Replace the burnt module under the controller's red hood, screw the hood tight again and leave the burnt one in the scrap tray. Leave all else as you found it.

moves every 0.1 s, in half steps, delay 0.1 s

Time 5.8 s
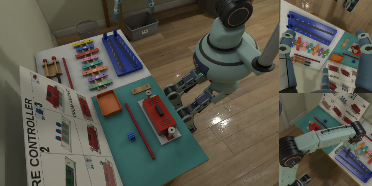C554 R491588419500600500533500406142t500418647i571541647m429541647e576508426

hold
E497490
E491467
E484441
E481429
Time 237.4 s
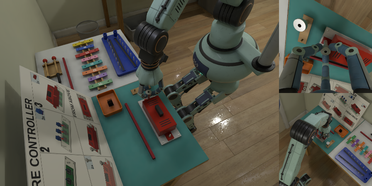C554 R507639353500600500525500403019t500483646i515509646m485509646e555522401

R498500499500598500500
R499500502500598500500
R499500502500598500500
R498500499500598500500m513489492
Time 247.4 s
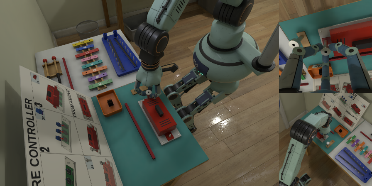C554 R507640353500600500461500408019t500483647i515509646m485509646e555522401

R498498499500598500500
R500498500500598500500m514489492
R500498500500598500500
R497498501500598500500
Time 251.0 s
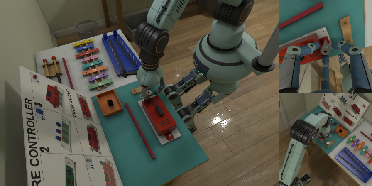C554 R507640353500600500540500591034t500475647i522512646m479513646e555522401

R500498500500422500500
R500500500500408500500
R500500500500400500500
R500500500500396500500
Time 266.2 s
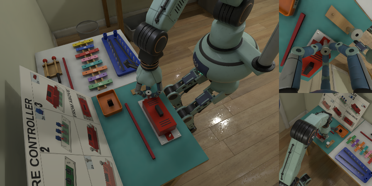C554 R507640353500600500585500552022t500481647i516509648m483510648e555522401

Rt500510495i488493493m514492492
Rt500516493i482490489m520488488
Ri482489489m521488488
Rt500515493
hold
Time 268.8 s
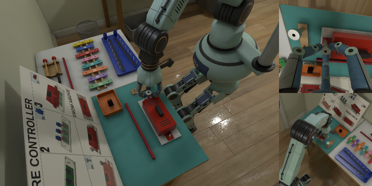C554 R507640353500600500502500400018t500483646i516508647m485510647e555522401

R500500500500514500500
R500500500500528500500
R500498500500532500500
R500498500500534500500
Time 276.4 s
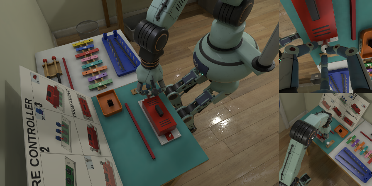C554 R507638354500600500407500536031t500470646i510507639m475513647e555521401

Rt500502500i534516509m501501500
Ri534516509
Rt500501500i530515509
Ri494498500
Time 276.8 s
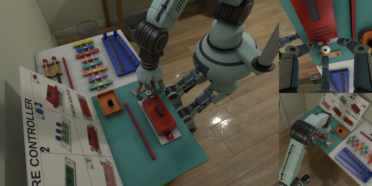C554 R507639353500600500407500536054t500472646i543523649m475514647e555522401

Ri482492498
Ri482492497
Ri490495498
hold
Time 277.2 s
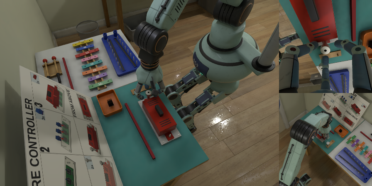C554 R507639353500600500406500535042t500472647i526515647m475514647e555522401

R500502500
hold
hold
hold
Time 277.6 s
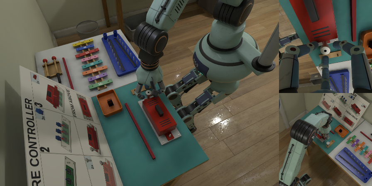C554 R507640353500600500406500535040t500472647i525514647m475514647e555522401

hold
hold
hold
hold
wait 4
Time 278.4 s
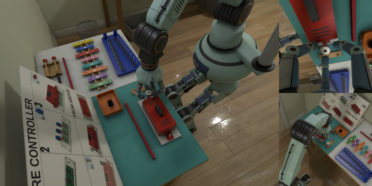C554 R507640353500600500406500535040t500472647i525514647m475514647e555522401

hold
hold
hold
hold
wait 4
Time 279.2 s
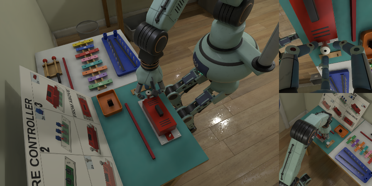C554 R507640353500600500406500535040t500472647i525514647m475514647e555522401

Rt500505500i495497500m504497500
R501500498
Rt500505500m504497500
Rt500505500i495497500m505498500
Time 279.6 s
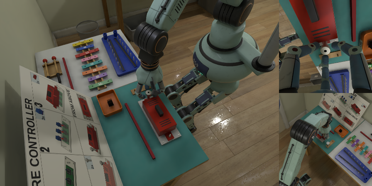C554 R507640353500600500406500535032t500476647i521512647m478512647e555522401

Rt500505500i495497500m505498500
Rt500505500i495497500m505498500
Rt500505500i495497500m505497500
Rt500499500i499500500m505497500
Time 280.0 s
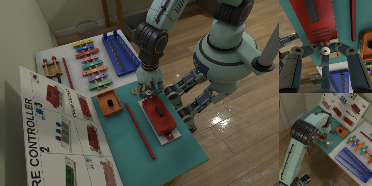C554 R507640353500600500406500535022t500481647i516509647m484510647e555522401

Rt500504499i495497498m504497498
Rt500510495i487493493m511493493
Rt500513494i484491491m514492491
hold
R500500500
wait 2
R500500500500506500500
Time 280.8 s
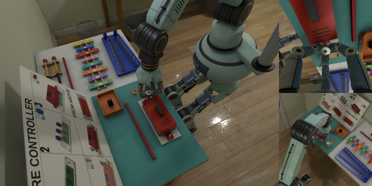C554 R507640353500600500406500535019t500482646i515509647m485509646e555522401

R500500500500512500500
R500500500500516500500
R500500500500516500500
R498500499500516500500t500512494i484492491m513490492
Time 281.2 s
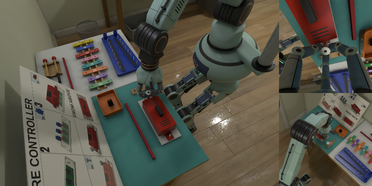C554 R507640353500600500410500544019t500482646i516508647m486510646e555522401

R498500499500514500500t500514494i482491490m515489491
R498500499500508500500t500515492i479491488m516487489
R498500499500504500500t500516492m517486489
Ri478491488
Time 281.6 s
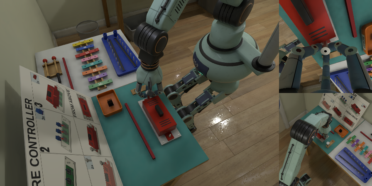C554 R507640353500600500414500550018t500482646i516507646m486510646e555522401

Rm516486489
hold
R498500499500506500500
R500500500500514500500i478492487m516485489
R500500500500516500500
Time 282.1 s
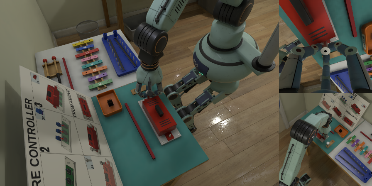C554 R507640353500600500415500553018t500482646i516506646m487510646e555522401

R499500497500516500500
R499500497500516500500i476494487m514484489
R498500499500516500500
R500500500i477495489m515482489
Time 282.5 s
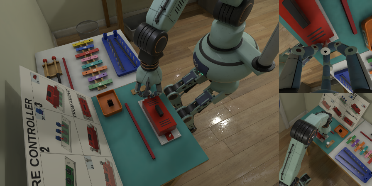C554 R507640353500600500421500562018t500483646i516506646m487511646e555522400

hold
Ri478497489m515481488
hold
R502500501500502500500t500512494i483497492m514488492
Rt500504498i494499498m504495498
Rt500499500i501500500m499500500
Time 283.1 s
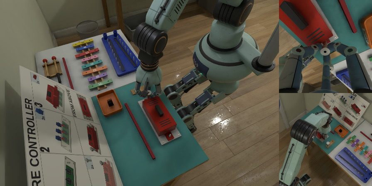C554 R507640353500600500424500565018t500483646i515506646m486512646e555522400

Rt500497500i502501500m497501500
Rt500495500i504503500m495502500
Rt500490500i508508500m490503500
Rt500492500i508509500m491502500
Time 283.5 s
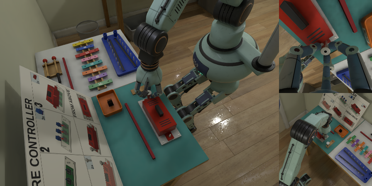C554 R507640353501600500424500565030t500477646i520508646m481514646e555522401

Rt500495500i505506500m494500500
Rt500499500i501502500m498499500
hold
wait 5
R500496500
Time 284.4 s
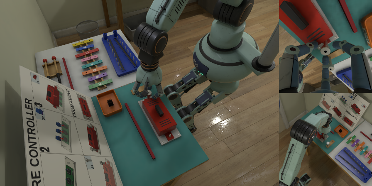C554 R507640353500600500424500565040t500472646i524514646m476514646e555522401

R500492500
R502488501
R502484501
R500480500
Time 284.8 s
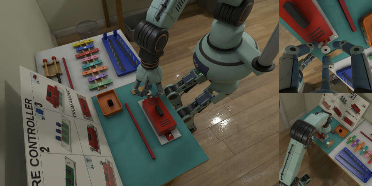C554 R507638353500600500424500565040t500472646i524514646m476514646e555522401

R498480499
R498488499
hold
hold
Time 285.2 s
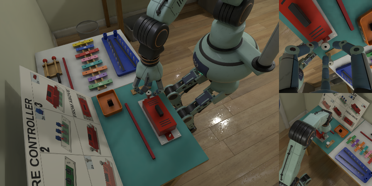C554 R507635353501600500424500565040t500472646i524514646m476514646e557520402

hold
hold
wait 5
R500498500500490500500
R499498502500480500500
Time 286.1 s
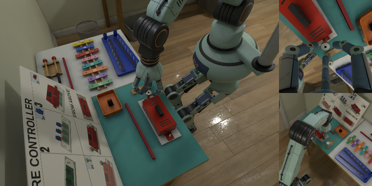C554 R507634353501600500422500563040t500472646i524514646m476514646e557520402

R500498504500474500500
R500496504500472500500
R499496506500472500500
R500496509500472500500
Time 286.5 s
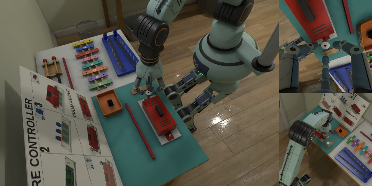C554 R507634354500600500412500548040t500472646i524514646m476514646e557520403

R500496509500470500500
R500498511500468500500
R501498513500466500500
R501498513500466500500
